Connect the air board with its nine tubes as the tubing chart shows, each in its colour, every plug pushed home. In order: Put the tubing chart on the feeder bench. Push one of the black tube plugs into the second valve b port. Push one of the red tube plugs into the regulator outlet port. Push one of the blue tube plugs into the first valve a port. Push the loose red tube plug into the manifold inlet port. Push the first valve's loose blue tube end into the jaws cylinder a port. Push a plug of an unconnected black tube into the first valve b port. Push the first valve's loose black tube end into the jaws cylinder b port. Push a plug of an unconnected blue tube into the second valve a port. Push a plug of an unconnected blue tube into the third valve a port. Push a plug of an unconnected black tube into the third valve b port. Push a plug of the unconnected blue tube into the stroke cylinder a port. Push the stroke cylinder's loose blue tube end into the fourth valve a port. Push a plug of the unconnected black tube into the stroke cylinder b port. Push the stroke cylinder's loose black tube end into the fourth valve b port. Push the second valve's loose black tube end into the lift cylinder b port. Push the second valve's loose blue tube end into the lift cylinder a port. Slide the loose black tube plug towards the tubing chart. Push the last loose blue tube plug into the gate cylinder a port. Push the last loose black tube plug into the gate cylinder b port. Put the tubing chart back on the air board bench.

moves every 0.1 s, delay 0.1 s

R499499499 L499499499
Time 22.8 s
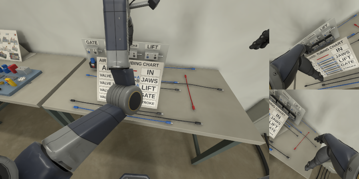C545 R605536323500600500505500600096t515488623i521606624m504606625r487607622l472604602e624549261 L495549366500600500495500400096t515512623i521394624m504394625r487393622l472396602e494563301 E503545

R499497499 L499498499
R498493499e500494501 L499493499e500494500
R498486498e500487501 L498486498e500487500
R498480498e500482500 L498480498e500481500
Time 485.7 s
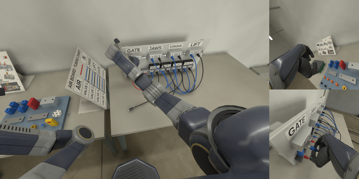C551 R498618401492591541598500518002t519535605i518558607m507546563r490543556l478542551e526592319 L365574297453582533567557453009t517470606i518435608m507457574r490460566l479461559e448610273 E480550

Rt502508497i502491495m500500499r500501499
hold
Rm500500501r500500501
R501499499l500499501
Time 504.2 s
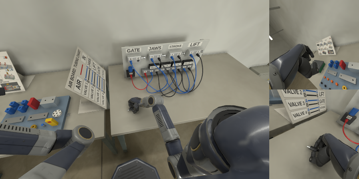C551 R496665340468593481450500586006t518532606i518562608m507543574r490540566l479539559e551632255 L365574297453582533567557453009t517470606i518435608m507457574r490460566l479461559e447610274 E480550

Rt500501500i501495500
Rt500501499i500497499
Rt501510495i502490494m500500497r500500498l500500498
Rt502518489i503484488r500500497l501500497
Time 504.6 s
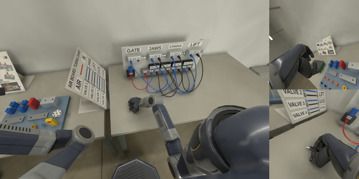C551 R496665340468593481450500586004t518532606i518558608m507543574r490540566l479539559e551632255 L365574297453582533567557453009t517470606i518435608m507457574r490460566l479461559e447610274 E480550

Rt502516492i503486491m500500497
R501494499499500502500t501512495i501489494m500500497r500500497l501501497
R501485499498500505500t501509497i501491497m500500497r500500497
R502475502497505506500m500500497l500500498
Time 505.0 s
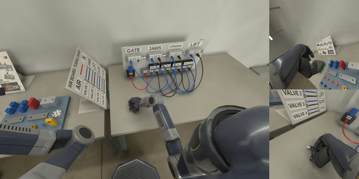C551 R496663339466592480450500586001t518534605i518558607m507543570r490540562l479540556e551632255 L365574297453582533567557453009t517470606i518435608m507457574r490460566l479461559e447610274 E480550

R504467505497511506500m500500497r500500497l500500498
R507465507498515504500
R508466510499517503500i502490494m500500497r499501497l500501498
R508468512500518502500t501510495i502489494m500500497l500501498
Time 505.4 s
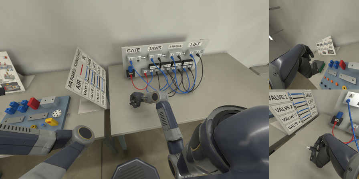C551 R498649342455588484466500594002t518534606i519558608m507543567r491540559l479540553e551632256 L365574297453582533567557453009t517470606i518435608m507457574r490460566l479461559e447610274 E480550

R508471512500518502500i502490494m500500497
R508474513500518502500i501489494m500501498r500501499l500501499
R508475513500518501500i501490494m500501498r500501499l500501499
R508476514500519501500t502509496i502490495e511498519
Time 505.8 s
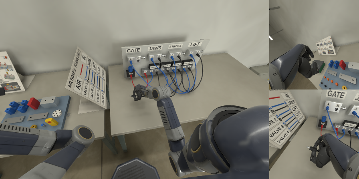C551 R502636349450587497494499600002t518534606i518558608m507544564r490541557l478541552e553632260 L365574297453582533567557453009t517470606i518435608m507457574r490460566l479461559e447610274 E480550

R508478515500519501500t502511494i503488493m500501499r500501499
R508479516500518501500t502514493i503486492
R507479516500518501500t502513494r500501499
R507480516500518501500t502509496i497491495
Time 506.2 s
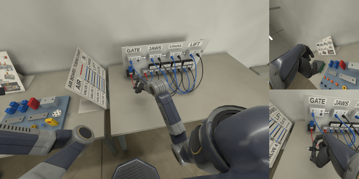C551 R505626357450586512522499598002t517534606i522557608m507545562r490542556l478542551e557630269 L365574297453582533567557453009t517470606i518435608m507457574r490460566l479461559e447610274 E480550

R507481516501518500500t503511494i501489493
R507481516501519500500t502509496i501491495
R507481516500519501500
R506482516499518501500
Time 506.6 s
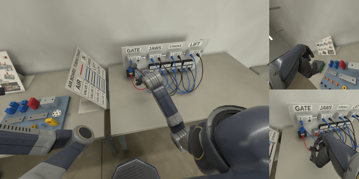C551 R508618365455585526549499587002t518534606i519558608m507545562r490543556l478542551e558627281 L365574297453582533567557453009t517470606i518435608m507457574r490460566l479461559e447610274 E480550

R505484516499518501500
R505486517499518501500
R504488518498518501500
R504491519497518501500e491481529
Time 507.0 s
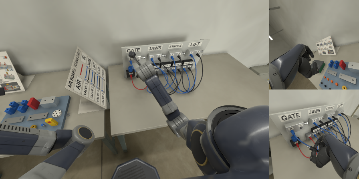C551 R511611374462585536572502570002t518534606i518558608m507545562r490543556l478542551e555621295 L365574297453582533567557453009t517470606i518435608m507457574r490460566l479461559e447610274 E480550

R503495520497518502500
R501498520496517502500
R500502521495517503500
R499504522494517503500
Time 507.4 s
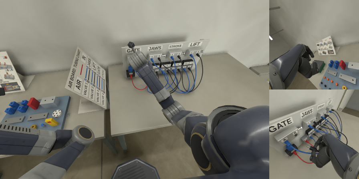C551 R512610383470587540588508548002t518534606i518558608m507545562r490543556l478542551e550613306 L365574297453582533567557453009t517470606i518435608m507457574r490460566l479461559e447610274 E480550

R498504522494517503500
R497505523495515503500t502512494i503488493
R497508526496512503500t501509495i502490494
R497509526497508502500t502511494i501488492
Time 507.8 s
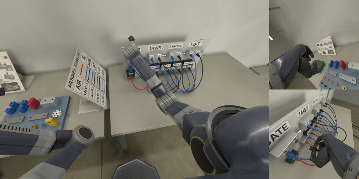C551 R512613394476589539596516524002t518534606i523557608m507545562r490543556l478542551e542604314 L365574297453582533567557453009t517470606i518435608m507457574r490460566l479461559e447610274 E480550

R497509522t502514493i497486491
R498506515t504516492i502484490
R499502506t503518490i503483488
Rt504517491i503483489
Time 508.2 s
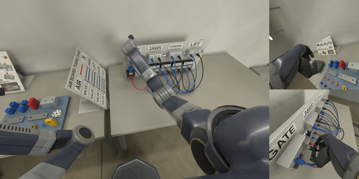C551 R510617403477589538597517519002t518534606i519557607m507545562r490543556l478542551e537598318 L365574297453582533567557453009t517470606i518435608m507457574r490460566l479461559e447610273 E480550

Rt503513494i503488493m500500499r500501499l500501499
Rt502509496i502491495
hold
Rm500500501l500499500
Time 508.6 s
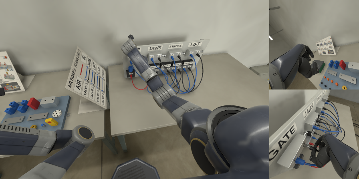C551 R510617403477589539597517519002t519534606i518558608m507545562r490543555l478543550e537597318 L365574297453582533567557453009t517470606i518435608m507457574r490460566l479461559e447610274 E480550

hold
hold
hold
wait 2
R501503503
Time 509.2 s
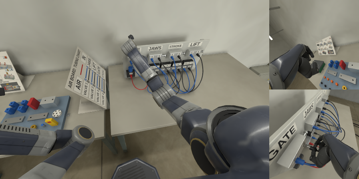C551 R510617403477589539597517519002t519534606i519558608m507545563r490544555l478542550e537597318 L365574297453582533567557453009t517470606i518435608m507457574r490460566l479461559e447610274 E480550

R502507506
R501505505
R500501503
R500499502
